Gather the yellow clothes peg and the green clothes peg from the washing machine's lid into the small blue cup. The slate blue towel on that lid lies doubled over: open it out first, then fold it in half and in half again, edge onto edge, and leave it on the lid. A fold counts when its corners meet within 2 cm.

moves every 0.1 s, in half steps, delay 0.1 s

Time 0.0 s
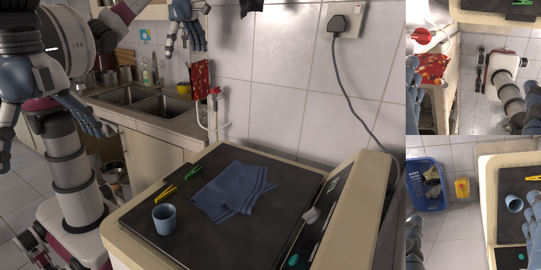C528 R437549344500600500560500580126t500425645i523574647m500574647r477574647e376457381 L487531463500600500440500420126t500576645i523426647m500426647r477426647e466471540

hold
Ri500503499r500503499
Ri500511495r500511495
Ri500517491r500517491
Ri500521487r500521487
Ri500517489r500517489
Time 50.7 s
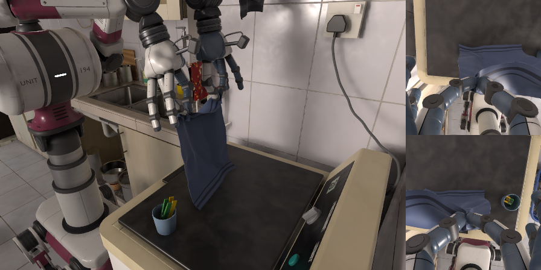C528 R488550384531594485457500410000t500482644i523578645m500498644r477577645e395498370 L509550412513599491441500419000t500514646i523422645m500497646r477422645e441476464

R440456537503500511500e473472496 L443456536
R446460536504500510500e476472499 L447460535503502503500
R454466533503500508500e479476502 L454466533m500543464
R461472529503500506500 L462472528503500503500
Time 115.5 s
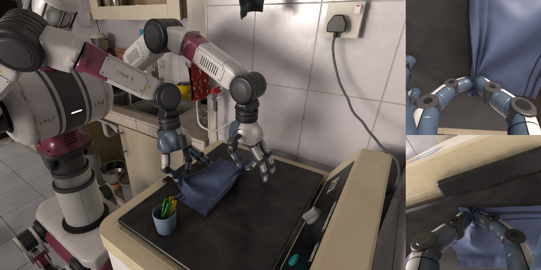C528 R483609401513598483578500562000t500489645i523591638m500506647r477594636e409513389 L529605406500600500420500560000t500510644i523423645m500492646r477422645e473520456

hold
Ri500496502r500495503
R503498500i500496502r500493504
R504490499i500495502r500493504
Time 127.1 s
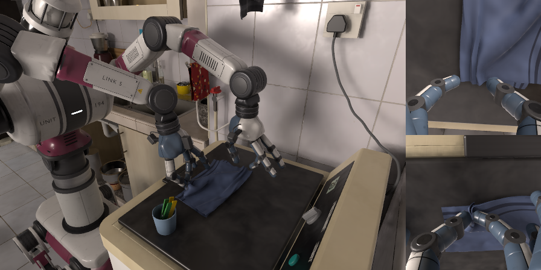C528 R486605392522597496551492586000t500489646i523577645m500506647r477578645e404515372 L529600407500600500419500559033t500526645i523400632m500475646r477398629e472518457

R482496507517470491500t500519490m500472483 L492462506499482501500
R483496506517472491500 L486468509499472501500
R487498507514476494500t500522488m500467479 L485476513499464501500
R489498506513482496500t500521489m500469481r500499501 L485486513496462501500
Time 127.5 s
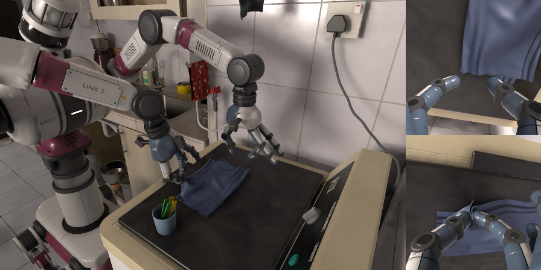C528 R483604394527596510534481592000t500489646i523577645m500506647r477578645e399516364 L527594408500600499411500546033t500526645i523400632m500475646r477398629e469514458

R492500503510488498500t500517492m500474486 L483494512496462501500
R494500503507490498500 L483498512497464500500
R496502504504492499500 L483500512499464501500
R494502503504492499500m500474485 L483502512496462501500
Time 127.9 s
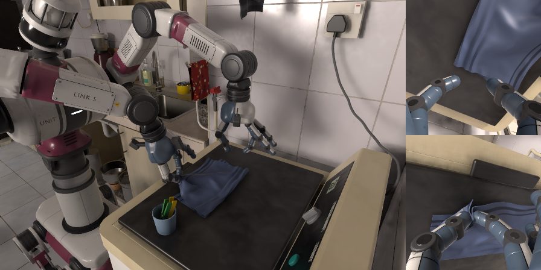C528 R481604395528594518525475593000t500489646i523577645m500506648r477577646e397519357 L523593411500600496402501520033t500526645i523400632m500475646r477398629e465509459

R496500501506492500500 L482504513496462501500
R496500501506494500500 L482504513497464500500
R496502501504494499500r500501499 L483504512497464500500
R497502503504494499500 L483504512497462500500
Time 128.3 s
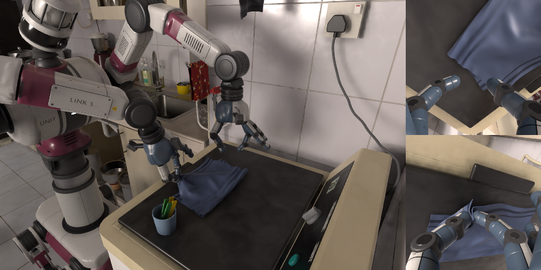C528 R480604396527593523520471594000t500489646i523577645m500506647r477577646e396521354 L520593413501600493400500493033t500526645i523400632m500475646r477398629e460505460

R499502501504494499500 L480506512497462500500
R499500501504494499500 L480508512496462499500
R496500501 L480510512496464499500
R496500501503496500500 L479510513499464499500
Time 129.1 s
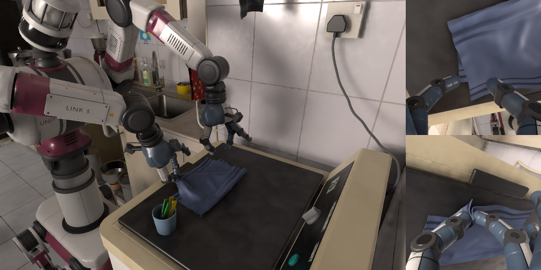C528 R479605396527592529514467593000t500489646i523577645m500506647r477578645e395524351 L511598418507599491419500441033t500526645i523400632m500475646r477398629e448499457

R500498500500498500500 L478516509497466497500e482492499
L480516509499472499500e492492506
L485514507499478499500e490494502
L487510504500484500500e493498499
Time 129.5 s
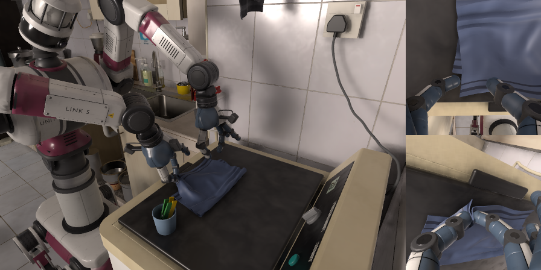C528 R479604397527592529513467593000t500489646i523577645m500506647r477578645e395524350 L507601420511599491435500424033t500526645i523400632m500475646r477398629e444497456

L490506502500490500500e499498501
Le500498503
hold
hold
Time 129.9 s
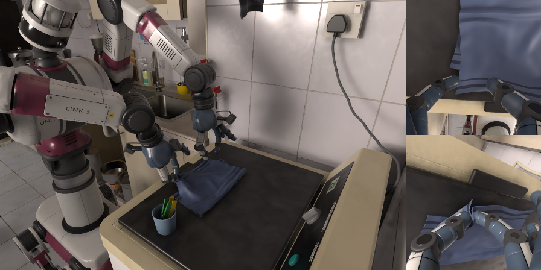C528 R479604397527592529513467593000t500489646i523577645m500506647r477578645e395524350 L505602421512599492440500420033t500526645i523400632m500475646r477398629e443497456

hold
L499502501501496504500
L494504503504494507500
L492506503509492511500e511508494
L490506504510490515500e518510498
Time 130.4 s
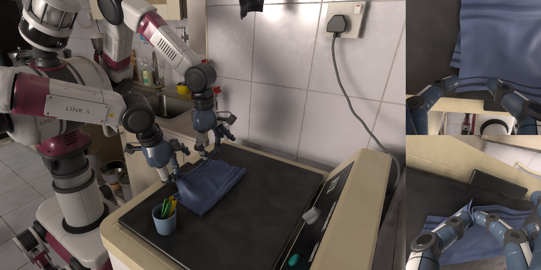C528 R479604397527592529513467593000t500489646i523577645m500506647r477578645e395524350 L505603421509599493441500419033t500526645i523400632m500475646r477398629e443497456

L490508507510488518500e523516494
L487514507512486520500e522520488
L489516506512486520500
L489520506510488518500
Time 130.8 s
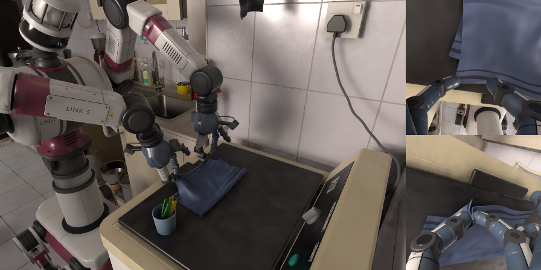C528 R479605396527592529513467593000t500489646i523577645m500506647r477578645e395524350 L502604422497600501449500414033t500526645i523400632m500475646r477398629e447500454

L493522504506492511500
R500502500 L496520501503496506500
L497514500
L500508500
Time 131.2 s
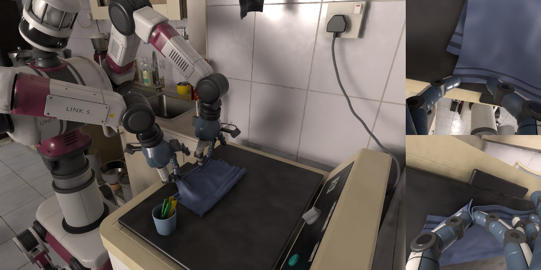C528 R479605396526592529513467593000t500489646i523577645m500506647r477578645e395524350 L500609424488599506454500411033t500526645i523400632m500475646r477398629e451504452

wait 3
L500504500
L500506500
hold
Lm500500501
hold
hold
Lt500496500i500497497m500505500
L499504499
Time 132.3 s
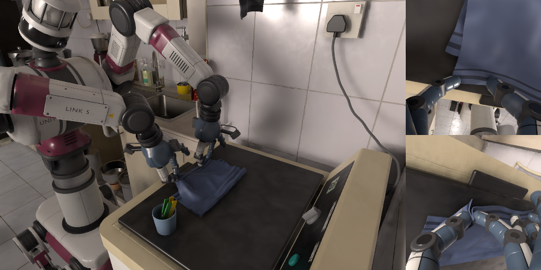C528 R479605397527592529513467593000t500489646i523577645m500506647r477578645e395524350 L500609424488599506454500411032t500526645i523400632m500476646r477398629e452505452

Lt500496500
L499504499t500496500m500504500
L499504499t500496500m500504500
Lt500496500m500504500
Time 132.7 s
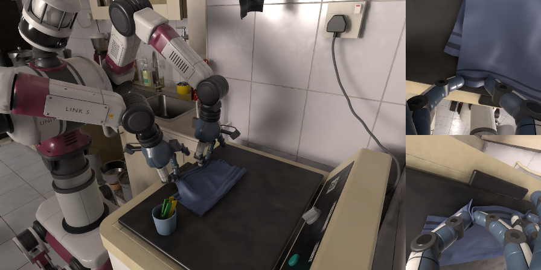C528 R479605397527592529513467593000t500489646i523577645m500506647r477578645e395524350 L500609423488599506454500411024t500523645i523401632m500481646r477398629e451505451

L500506497t500496500m500504500
Lt500496500m500504500
L499506499t500496500
L499506499t500496500m500504500
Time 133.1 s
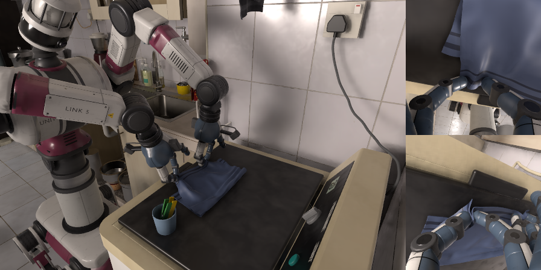C528 R479604397527592529513467593000t500489646i523577645m500506647r477578645e395524350 L500609423488599506454500411016t500519645i523401632m500485646r477398629e451505451

L499504499t500496500
Lt500496501m500504501
L500506500t500496501
L500506500t500495500m500504500
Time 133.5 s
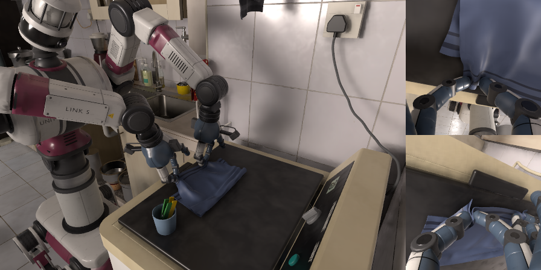C528 R479605397527592529513467593000t500489646i523577645m500506647r477578645e395524350 L500609422488599506454500411009t500516645i523401632m500489646r477398629e451505451

Lt500494500m500505500
Lt500494500m500505500
L501506501t500494500m500505500
Lt500493499m500506499
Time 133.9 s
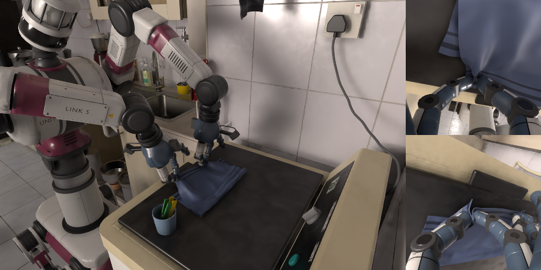C528 R479605397527592529513467593000t500489646i523577645m500506647r477578645e395524350 L499609422488599506454499411002t500513646i523401632m500493647r477398629e451505451

Lt500497499m500503499
Lt500485493i500498498m500521489r500501501
Lt500474485i500501501m500537475r500503503
Lt500466478i500504503m500545462r500505504
L500506503i500505504m500545463r500506505
Li500506504r500506505
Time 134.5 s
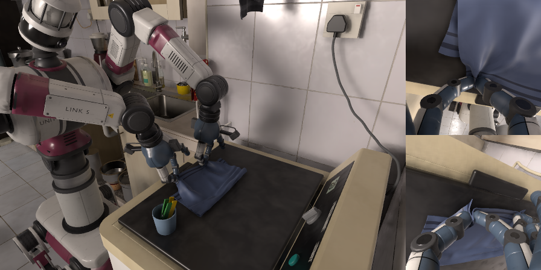C528 R479605397527592529513467593000t500489646i523577645m500506648r477578645e395524350 L500609422488599506454499411000t500511645i523405636m500494647r477402633e451505451

Li500506504r500506505
Li500505503r500507505
Li500506504r500507504
Li500506504r500507504
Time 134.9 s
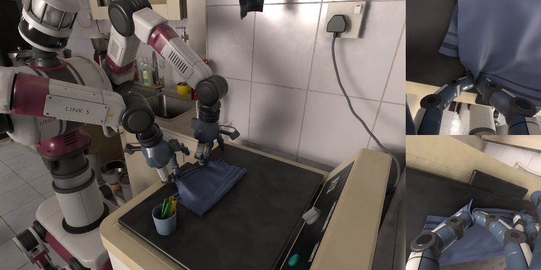C528 R479605397527592529513467593000t500489646i523577645m500506648r477578645e395524350 L500609422488599506454500411000t500511645i523411639m500494647r477409638e451505451

Li500506503r500507504
Li500502501r500507504
Li500501500r500507503
Li500503501r500506503
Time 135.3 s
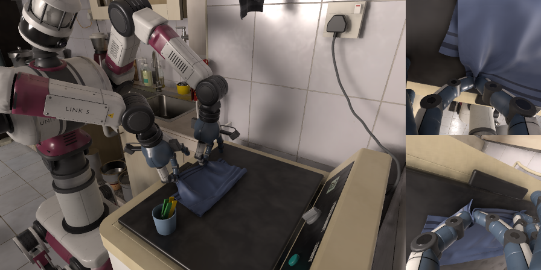C528 R479605397527592529513467593000t500489646i523577645m500506648r477578645e395524350 L500609422488599506454500411000t500511645i523416643m500494647r477418643e451505451

Lr500504502
Li500504502
Li500503501
hold
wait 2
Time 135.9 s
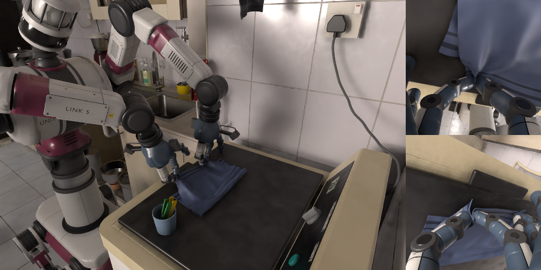C528 R479605397527592529513467593000t500489646i523577645m500506648r477578645e395524350 L500609422488599506454500411000t500511645i523422645m500494647r477422645e451505451

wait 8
R503494497500498500500 L503496500501500499500
R506488497500496497500 L504484499500500497500e500490511
R508478494500494497500e496506493 L508468494497498494500e499482521
R511470494499490496500 L511454491497498492500t500471483i500502501m500539471r500502501e491478521
R518460487500490494500 L517442486496498487500t500477488i500505502m500533480r500505502e480478515
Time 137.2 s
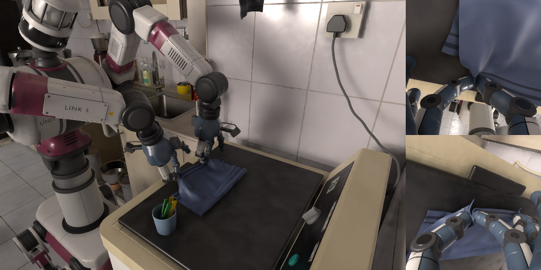C528 R480601396527592530509467594000t500489646i523577645m500506647r477578645e394525349 L501605421491599505455500411000t500511645i523422645m500494647r477422645e450502454

R525450483500488492500 L524434481493498485500t500482492m500525487e469476512
R529440478498490490500 L528432480491498480500t500483492i500501501r500501501e466476509
R533438477498490487500 L531434477490498476500i500498499r500498500
R542440471498492487500 L539438471488498475500r500498499
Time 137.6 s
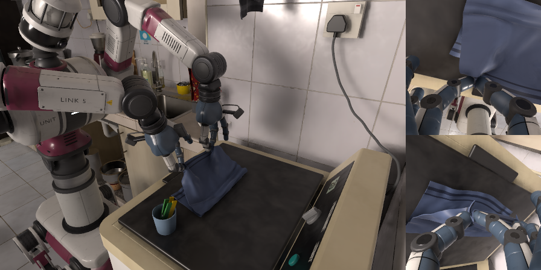C528 R485591392530590531501467594000t500489646i523577645m500506647r477578645e394525349 L505593418501600500456500410000t500512646i523426646m500494647r477426646e445498456

R546448467498494487500 L545446468488498475500i500498499r500499499e492488514
R552456464500498486500 L550456465490500476500r500499499e503496511
R552464464500498486500 L549464464488500478500e503502500
R545472465500500489500t500519490m500471483 L543472464491500480500i500499500e503508489
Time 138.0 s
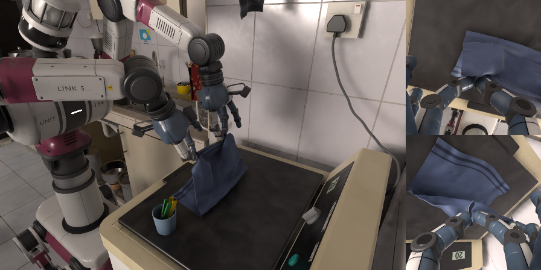C528 R496579385538587532493468595000t500489646i523577645m500506648r477578645e396527350 L516580410521597491457501410000t500512646i523423645m500494647r477424645e443496458

R538480472498500490500t500518491m500473484r500499500 L536480471493500485500r500499500
R528488480498500493500m500474485 L527488481496500490500t500481490m500527484
R518492487500500494500 L518494487496500493500t500482491m500525486
R510496493 L510496493
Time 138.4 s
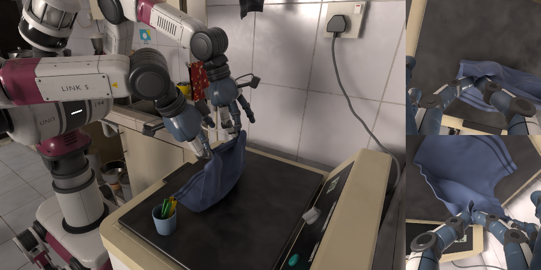C528 R502575379542585532490469595000t500489645i523577645m500506647r477577645e399528352 L522576405529595487457501410000t500512646i523422645m500494647r477422645e443497456

Rt500517492r500501500
hold
hold
hold
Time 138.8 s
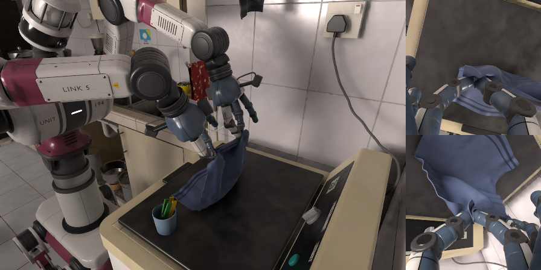C528 R504575379543584532490469595000t500489645i523577645m500506648r477578645e399529352 L524575404531594486457500410000t500512646i523422645m500494647r477422645e444497456

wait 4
R506506494 L506506494
R514512488 L514510488500500497500
R524520484500500497500 L524518484
R528522480 L528522480500500497500
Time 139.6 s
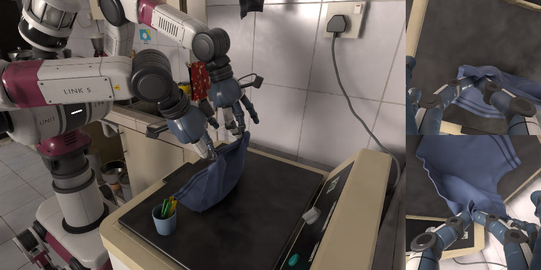C528 R505576377543584532490469595000t500489645i523577645m500506648r477578645e401531353 L526577402532594486457501410000t500512646i523422645m500494647r477422645e446500454

R533528477500500497500 L532526475497500497500
R536534474499500496500 L535532472497500497500
R535542475 L535540475
R528544480499502499500 L529542481
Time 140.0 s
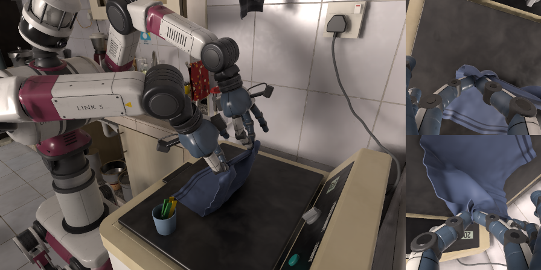C528 R511581373545583532489470595000t500489645i523577645m500506648r477578645e406536355 L531582398533593485457500410000t500512646i523422645m500494647r477422645e451505451

R504538501497504503500 L506536500501500504500
R478532520496504507500 L478530520504500510500
R461522532497504509500 L461522532506500514500
R455520535499504510500e477480481 L458520535507500515500
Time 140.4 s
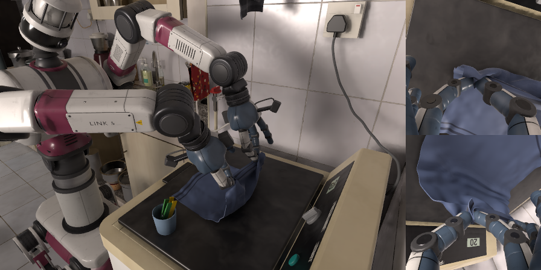C528 R513590372544585530492471595000t500489645i523577645m500506648r477578645e408539356 L533590397530595486457500410000t500512646i523422645m500494647r477422645e454509449

R457522536497504511500 L458522535507500515500
R458524535496504513500t500519490m500471483 L458524535509500517500
R458524535495506511500t500517491m500474485 L460524533509502517500
R460526536495506511500 L462526533507502518500
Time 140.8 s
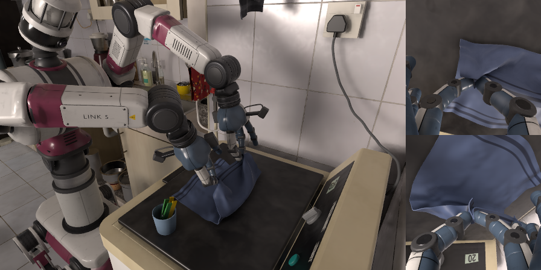C528 R504595380538589526497473596000t500489645i523577645m500506647r477578645e403534353 L524595405519598492457500410000t500512646i523422645m500494647r477422645e453506452

R460530533495508514500t500519491m500471484 L462530533507502518500
R462530530495508514500t500522488m500467479 L465530530507502515500
R468524528495506511500t500517492m500474485r500499501 L469526526507504513500
R475522523495504509500 L475522520506502511500
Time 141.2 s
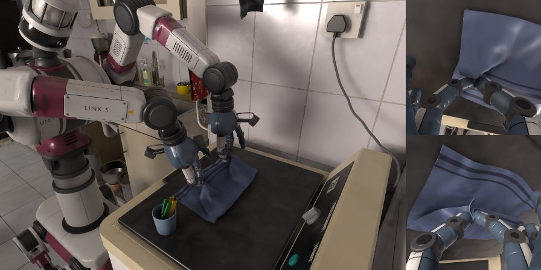C528 R495601387532593521505477597000t500489645i523577645m500506647r477578645e402529355 L516601412507600497456500410000t500512646i523422645m500494647r477422645e454505454

R482516516496504507500 L482516516504502510500
R487512510497504506500 L487512510
R492506506499502504500 L493506504501500504500
R497502503r500500499
